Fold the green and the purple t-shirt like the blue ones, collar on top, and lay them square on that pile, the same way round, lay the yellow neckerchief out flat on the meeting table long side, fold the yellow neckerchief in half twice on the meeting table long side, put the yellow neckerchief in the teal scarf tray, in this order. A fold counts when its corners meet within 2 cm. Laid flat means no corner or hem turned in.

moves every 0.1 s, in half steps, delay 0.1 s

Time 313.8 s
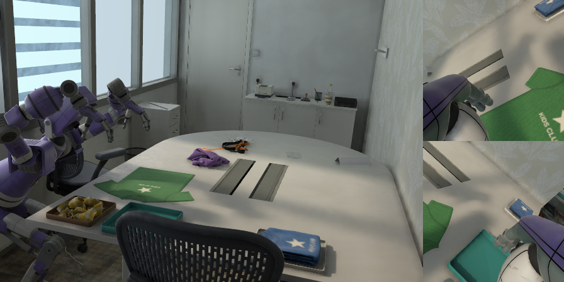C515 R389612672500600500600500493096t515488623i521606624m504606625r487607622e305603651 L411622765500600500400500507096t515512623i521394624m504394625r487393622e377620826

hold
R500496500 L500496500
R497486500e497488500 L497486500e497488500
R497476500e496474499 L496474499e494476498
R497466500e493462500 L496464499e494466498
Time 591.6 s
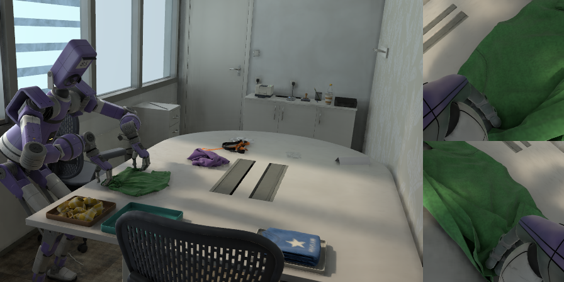C515 R375687743486599502598514486020t515529625i521565626m504564626r487565622e319638679 L409687800484598506408483536021t515471625i521435625m504435625r488434621e377632881

Rt500505500i500495500m500495500r500495500 Lt500495500i500505500m500505500r500504500
Rt500505500i500494500m500494500r500495500 Lt500495500i500505500m500505500r500504500
Rt500505500i500494500m500494500r500495500 Lt500495500i500505500m500505500r500504500
Rt500505500i500494500m500494500r500495500 Lt500495500i500505500m500505500r500504500
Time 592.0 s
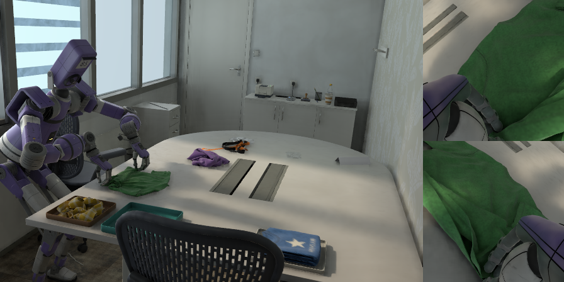C515 R375687743486599502598514486005t515537625i521557626m504556626r487558622e319638679 L409687800484598506408483536008t515464625i521442625m504442625r488439621e377632881

Rt500505500i500494500m500494500r500495500 Lt499495500i500506500m500505500r500504500
Rt500506500i500493499m500494500r500494500 Lt499494500i500506500m500505500r500504500
Rt500507499i500493498r500494500 Lt500493500i500507499m500505500r500504500
Rt501507498i499495498m500498499 Lt500492499i500507498m500506500r500504500
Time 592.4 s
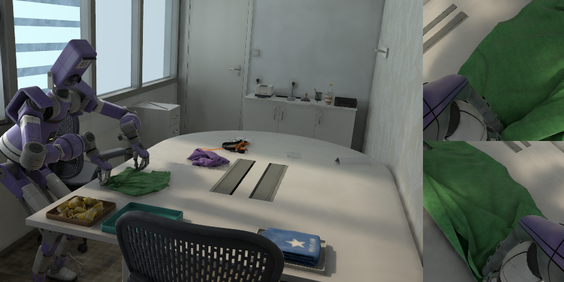C515 R375687743486599502598514486000t515540626i522552626m504549626r487552622e319638679 L409687800484598506408483536000t515461626i521447627m504447626r488444621e377632881

Rt502515495i499492497m500495497 Lt501490496i499508497m501503498r500507500
Rt503524491i498488495m501492496 Lt502479493i498514495m501507497
Rt504527489i498487494m501492496 Lt503471488i497518492m501509495r500504500
Lt503469488i498518492m501510495
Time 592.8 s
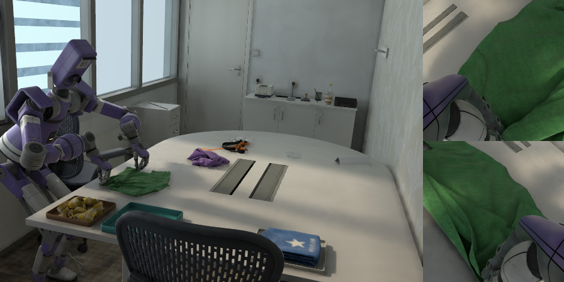C515 R375687743486599502598514486000t513542625i521548625m504548626r487547622e319638679 L409687800484598506408483536000t515460626i522448626m504449626r488451622e377632881

hold
hold
Li499519492
R503498500 L500496500
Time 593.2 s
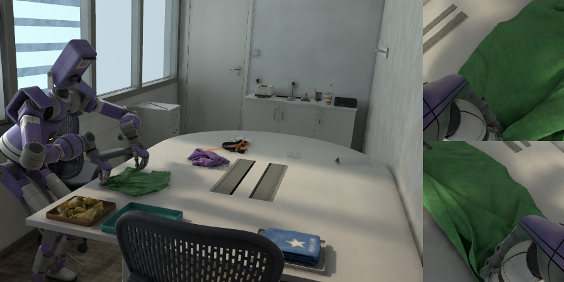C515 R375687743486599502598514486000t514545625i524548625m503548626r487547622e319638679 L409687800484598506408483536000t515459626i519447626m504450626r488453622e377632881

R507486497500500497500 L500486500500502497500
R512474496499500494500 L499474502499504494500
R516460494499498492500 L499460504496504492500
R520452492499498492500 L499452504494504491500
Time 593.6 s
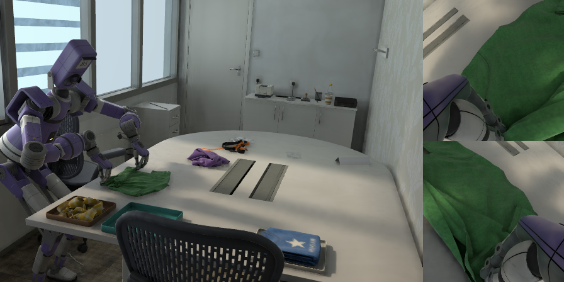C515 R376685742487599502598513486000t514545625i524548625m503548626r487547622e320637679 L409685800485599506408484537000t516458626i523448626m505450626r488453622e377631881

R521450491499498492500 L498450506497506490500e497474518
R522452493499498492500t501498500i497503501m501503499r500503500 L498450506497506490500e497472518
R522450493499498492500e511472491 L500452507495506489500
R519452494500498493500i498501500r500503500 L500454507495506489500
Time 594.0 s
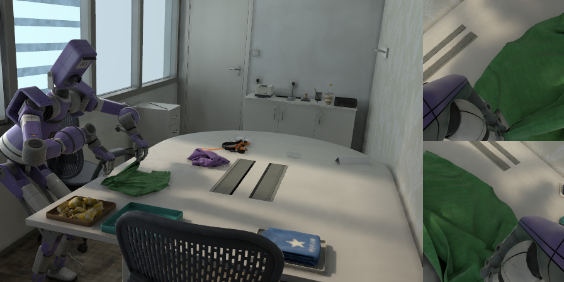C515 R381673740495600500599505487000t514544625i523549625m504549626r487548622e321633678 L409673802493600503409493541000t516458626i523448626m505450626r488453622e376626885

R515462493500498493500t502507498i499496498m500498499 L498462506497504493500
R510474497499498494500t503514495i499492497m500496498 L500472503498502496500
R504488498t503516493i499491496m500495497 L502488501
Rt503514495i499491497m500496498
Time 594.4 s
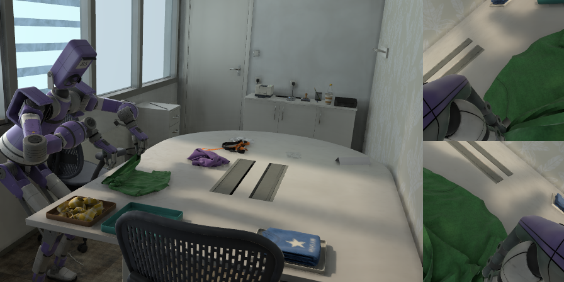C515 R385665739500600500599500489000t513544624i521551626m504550625r487551622e323629677 L409665803499600501410499544000t516458626i523448626m505450626r488453622e374623888

R500500500t503514494i499491496
hold
Rt503511496i499493497
Rt504515494i499490496m501495498
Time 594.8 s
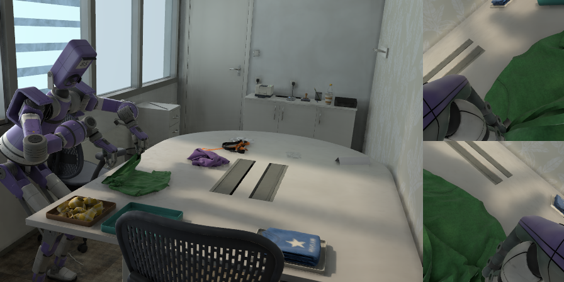C515 R385664739500600500599500489000t513545624i521551625m503550625r487551622e323629677 L409665803499600500410499544000t516458626i523448626m505450626r488453622e374623888

Rt504516494
Rt503515494i499490496
Rt503513495i499491497m500496498
Rt503512496i499492497
Rt503510496i499493497m501497498
Rt502500500i499499500m501500500
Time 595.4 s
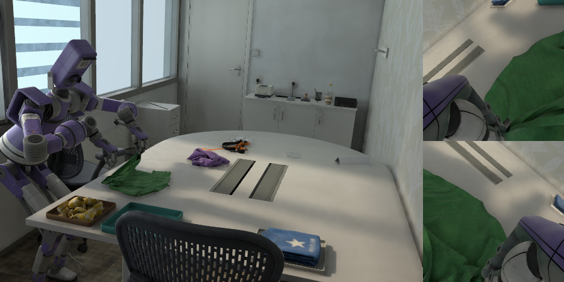C515 R385664739500600500599500489000t513544624i522549625m503550625r487551622e323629677 L409665803499600500410499544000t516458626i523448626m505450626r488453622e374623888

Ri499501500
Rt502505498i499499499m500498499
Rt503512496i499495498m500497498
Rt503514495i500494497m500496498
hold
Rt503509497i500497499m500498499
Rt503507498i499499499
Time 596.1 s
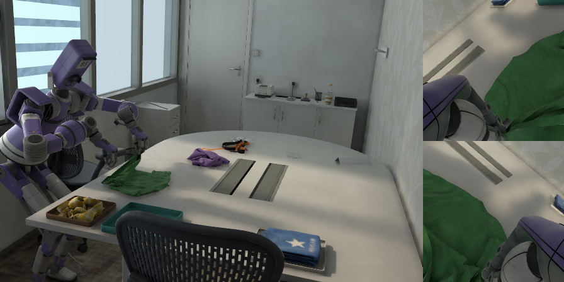C515 R385664739500600500599500489000t513543624i521548625m504550625r487551622e323629677 L409665803499600500410499544000t516458626i523448626m505450626r488453622e374623888

hold
Rt503507498
Rt503509497
Ri500497499
Rt503510497
Rt503509497
Rt503507498i499498499
Rt503506498i499498499m500498499
Rt503508498
Rt503510497i500496499m501497499
hold
Rt503508498i500497499m500498499
hold
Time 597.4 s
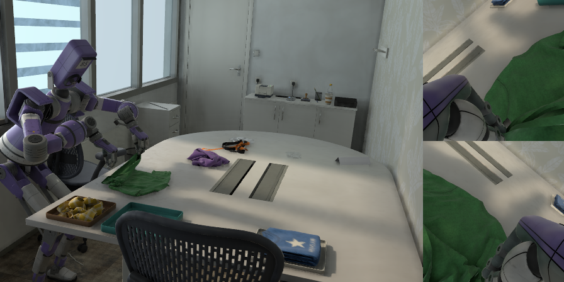C515 R385664739500600500599500489000t513543624i522550625m504551626r487551622e323629677 L409665803499600500410499544000t516458626i523448626m505450626r488453622e374623888

Rt502506498i499497499m500498499
Rt502503499i499498499m501499499
Rt502504498m501498499
Rt503509497i499496498m500497499
Ri499496499
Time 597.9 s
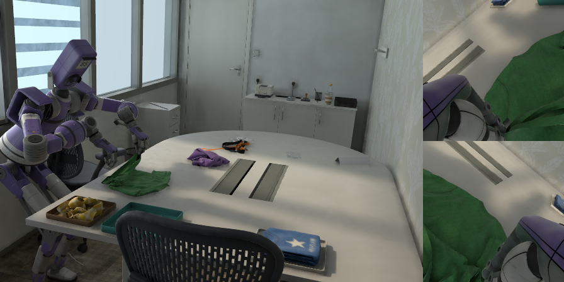C515 R385664739500600500599500489000t513542624i521549625m504551625r487551622e323629677 L409665803499600500410499544000t516458626i523448626m505450626r488453622e374623888

Rt503510497
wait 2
Ri500495498
hold
Rt503510497m501497498
Rt503511496i499494497
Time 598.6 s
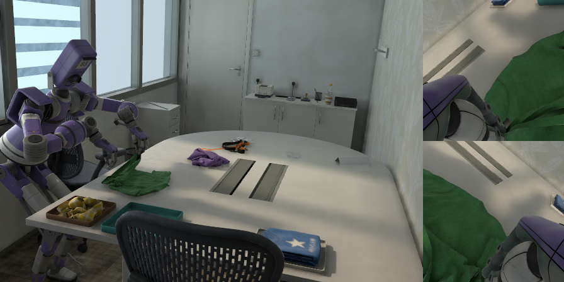C515 R385664739500600500599500489000t513544624i521550626m504551626r487551622e323629677 L409665803499600500410499544000t516458626i523448626m505450626r488453622e374623888

Rt503512496i499493497m501496498
Rt504514494i499491496
Rt504516493i499490496m500494497
Rm500494497
Rt504516494
Rt504515494
Rt504514494
Rt503513495i498491496m501495497
hold
Rt504515494i499490496
Rt504517493i499489496m500494497
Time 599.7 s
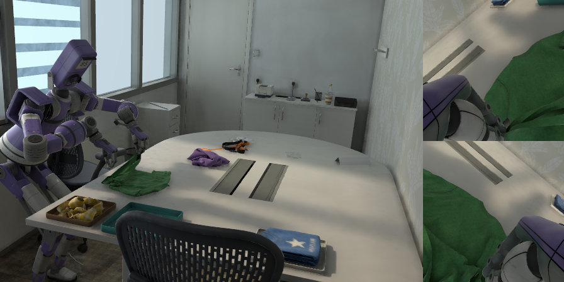C515 R385664739500600500599500489000t513545624i521551625m504551625r487551622e323629677 L409665803499600500410499544000t516458626i523448626m505450626r488453622e374623888

hold
Rt504514494i499491496
Rt504511496i500492497m501495498
Rt504512496
Rt504513495i498491497
Rt503511496i498493497
Rt503508497i499494497m500496498
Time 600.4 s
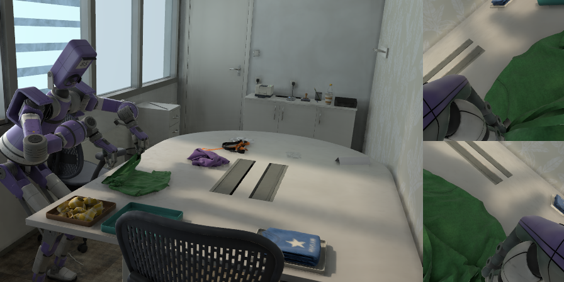C515 R385664739500600500599500489000t513546624i522550626m504552626r487551622e323629677 L409665803499600500410499544000t516458626i523448626m505450626r488453622e374623888

hold
Rt504512495i499492496m500495497
Rt504516494i499490496m501494497
Rt504518493i498489496m501493497
Rt504517493
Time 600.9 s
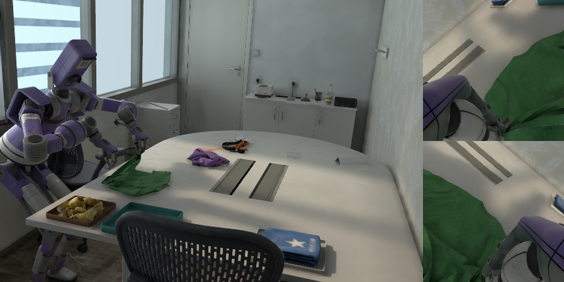C515 R385664739500600500599500489000t513546623i522551625m504551625r487551622e323629677 L409665803499600500410499544000t516458626i523448626m505450626r488453622e374623888

Rt503511496i499491497m500495498
Rt504507497i500493497m500496497
R498504503502498501500t503505498i500495498m500497498r500501500
R495512511499496504500t503496500i500504500m500505500r500508500
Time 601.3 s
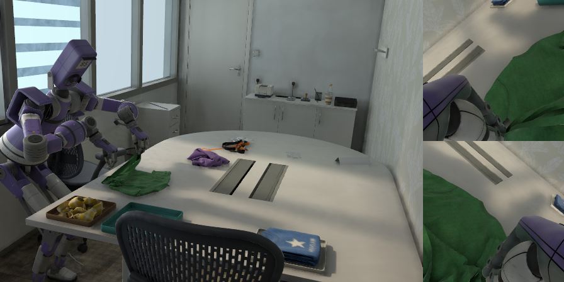C515 R385664739500600500599500489000t513546624i521551626m504552626r487551622e323629677 L409665803499600500410499544000t516458626i523448626m505450626r488453622e374623888

R491522520500492507500t502485501i500514501m500511501r500515500
R487530532500488510500t502480501i501516500m500515500r500512500
R482536539500486510500i500513499m501512499r500510500
R479538539500484510500
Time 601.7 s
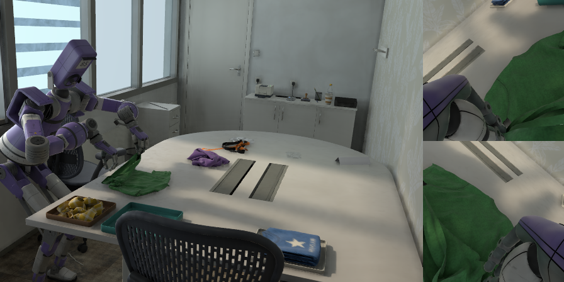C515 R383669743495600500600505495015t515533624i521563626m503562626r487564622e325631679 L409665803499600500410499544000t516458626i523448626m505450626r488453622e374623888

R481534533500486510500i499502500
R486526527500490510500
R490518517500494507500
hold
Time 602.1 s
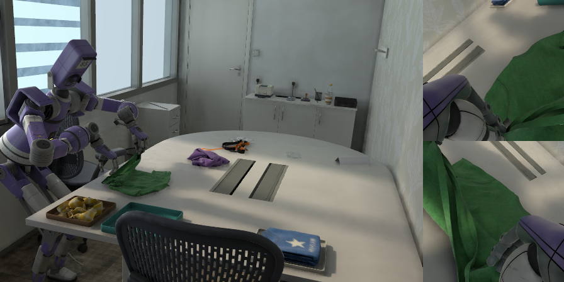C515 R379675750488599499599512504029t515525624i521569625m504569625r487569622e328635682 L409665803499600500410499544000t516458626i523448626m505450626r488453622e374623888

R499502502
hold
hold
R494506501501502496500
R488516504500508493500
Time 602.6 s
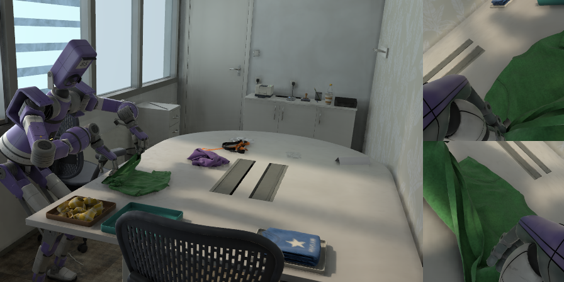C515 R378677752486599499599514506029t515525624i521568625m504569625r487569622e328636683 L409665803499600500410499544000t516458626i523448626m505450626r488453622e374623888

R485524504501512488500
R485530504500514486500
R490534500500510490500e482518502
R496532499501504496500e487510501
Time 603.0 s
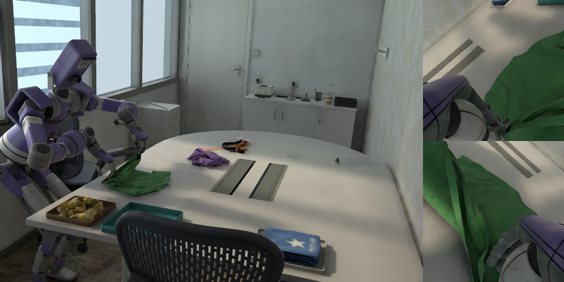C515 R376682753494600500600506498029t515525624i521568625m504569625r487569622e325641683 L409665803499600500410499544000t516458626i523448626m505450626r488453622e374623888

R498530499 L500500500
R498524499
R500512500
hold
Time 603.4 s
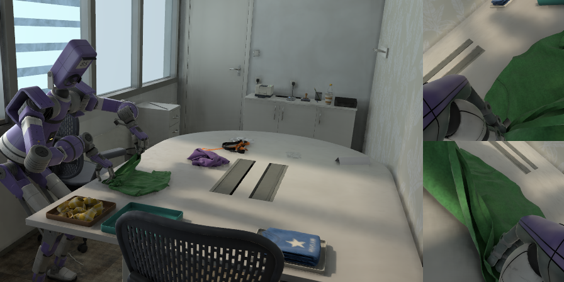C515 R375688753496600500600504496029t515525624i521568625m504569625r487569622e322643683 L409665803499600500410499544000t516458626i523448626m505450626r488453622e374623888

hold
Rm499500501
hold
Ri501501500
Rt500506500i500495500m500495500r500495500
hold
Rt500505500m500495500r500495500
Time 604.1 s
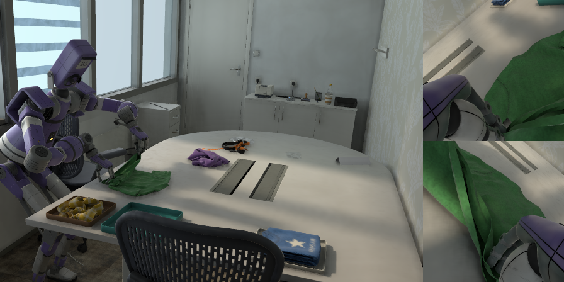C515 R375688753496600500600504496026t515526624i521567625m504567625r487568622e322643683 L409665803499600500410499544000t516458626i523448626m505450626r488453622e374622888

Rt500504500i500495500m500495500r500494500
Rt500504500m500495500
Rt500505500i500495500m500495500r500494500
Rt500505500i500495500m500495500r500494500
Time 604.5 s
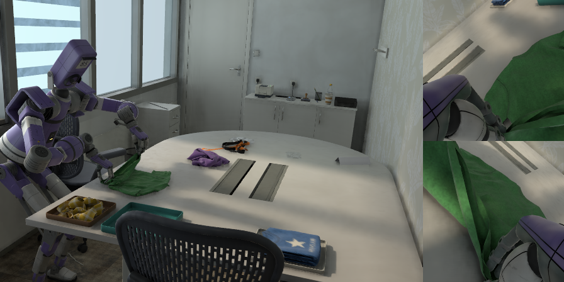C515 R375688753496600500600504496011t515533625i521559625m504559625r487560622e322643683 L409665803499600500410499544000t516458626i523448626m505450626r488453622e374622888

Rt500505500i500495500m500495500r500494500
Rt500505500i500495500m500495500r500494500
Rt500505500i500495500m500495500r500494500
Rt500506500i500495500m500495500r500494500
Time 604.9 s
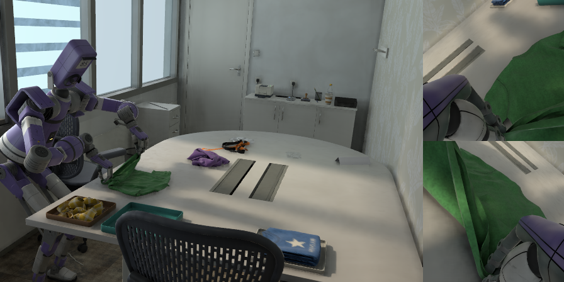C515 R375688753496600500600504496000t515538625i521554626m504553625r487552622e322643683 L409665803499600500410499544000t516458626i523448626m505450626r488453622e374622888

Rt500508499i500494499m500494500
Rt500508497m501498499
Rt501519494i499489496m501495497
Rt502527490i498485494m501492496
Rt502530488i498483493m501491496
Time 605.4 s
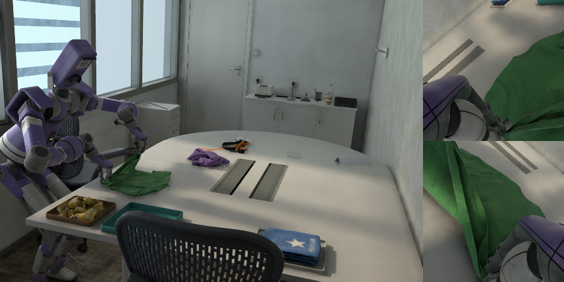C515 R375688753496600500600504496000t515538626i521552626m504550626r487547622e322643683 L409665803499600500410499544000t516458626i523448626m505450626r488453622e374622888

hold
R501500498
R505488496500502500500i496486494
R512472494500502497500 L499498502
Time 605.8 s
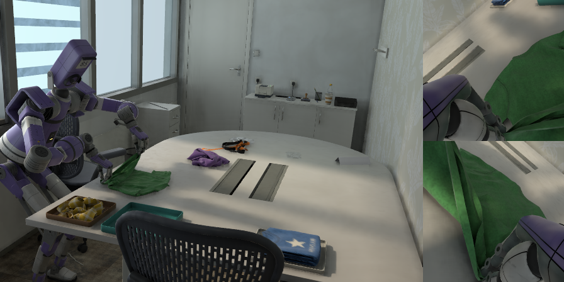C515 R375688753496600500600504496000t515539626i524548625m505550626r487547622e322643683 L409665803499600500410499544000t516458626i523448626m505450626r488453622e374622888

R519454491500502497500 L499494504
R524446487500504497500 L501492506
R525442486500504497500 L502490504
R528442485500502497500e519466491 L502488504498500499500
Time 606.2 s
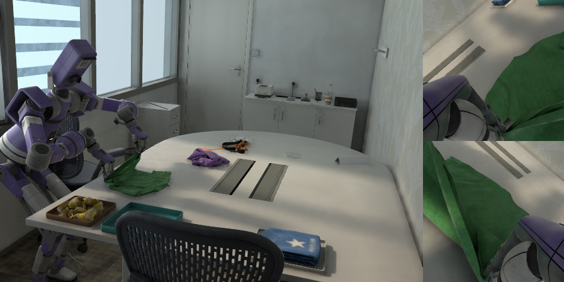C515 R379679750498600500600502494000t512540625i519550625m505550626r487547622e325640682 L409664804499600500410499544000t516458626i523448626m505450626r488453622e374622889

R530444485499502494500e517466490 L505484503498502496500
R530448485499502494500 L506482502499502494500
R533446481499500494500 L507480500499502494500
R535446481500500493500 L511476498496502495500
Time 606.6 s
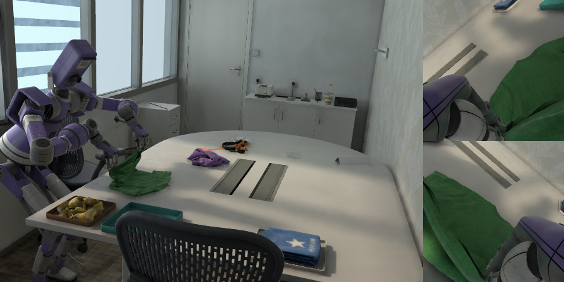C515 R385667747502600500600498492000t512540625i519550625m505550626r487547622e328633681 L410660804502600499411502545000t516458626i523448626m505450626r488453622e373621890

R534446483500500493500 L514472500496504495500
R533450481499500494500 L513472502496504495500
R528462485499500494500 L512476501496502495500
R524472487 L510480500
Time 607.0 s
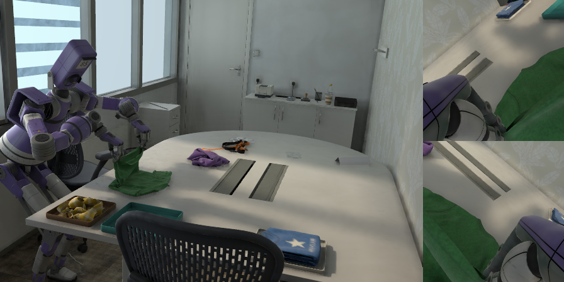C515 R393655743506600499600494493000t512540625i519549625m505550626r487547622e330627680 L413654804506600497412507547000t516458626i523448626m505450626r488453622e373619891

R512486494
L502498501
R500500500
hold
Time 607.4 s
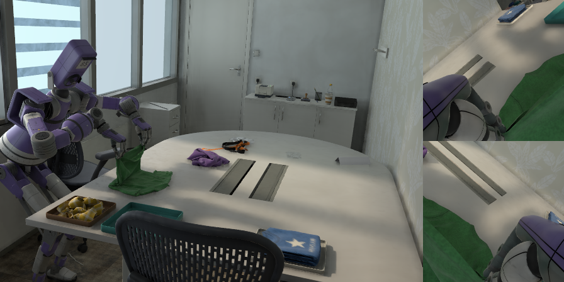C515 R396652741508600499599492493000t512540625i519549625m505550626r487547622e331626680 L414652804507600496412508547000t516458626i523448626m505450626r488453622e373618891

hold
hold
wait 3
B503500500
B513502500
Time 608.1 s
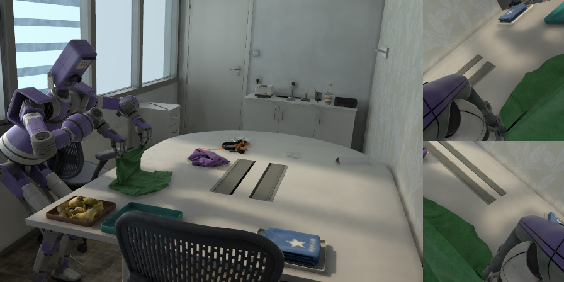C515 R396652741508600499599492493000t512540625i519549625m505550626r487547622e331626680 L414652804507600496412508547000t516458626i523448626m505450626r488453622e373618891

B527504499
R507504500500500500500 L508504499500500500500 B538505498
B540505498
B531504499
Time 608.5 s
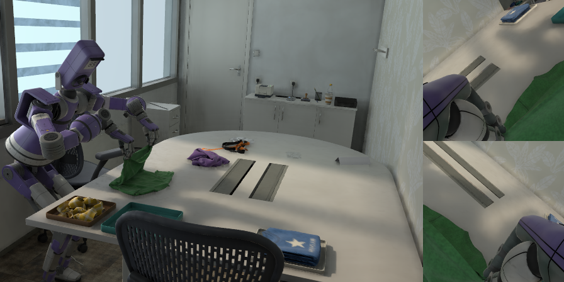C515 R409652739508600499599492492000t512540625i519549625m505550626r487547622e341626678 L427652802507600496412509548000t516458626i523448626m505450626r488453622e383618889

B514502500
R492494501
hold
hold
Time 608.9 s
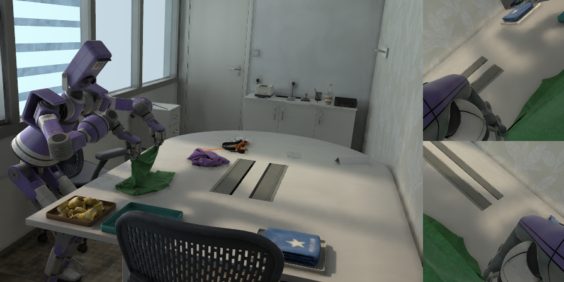C515 R414652738508600499599492492000t512540625i519549625m505550626r487547622e349626677 L433652801507600496413508548000t516458626i523448626m505450626r488453622e392618888

hold
hold
hold
hold
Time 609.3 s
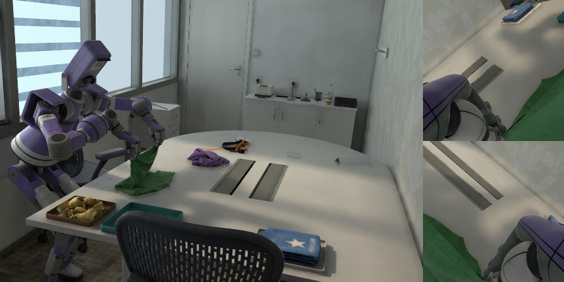C515 R414652738508600499599492492000t512540625i519549625m505550626r487547622e348626677 L433652801507600496413508548000t516458626i523448626m505450626r488453622e392618888

hold
hold
R508484496500498497500 L511482495498502496500
R520466489500498493500 L521464491496502492500
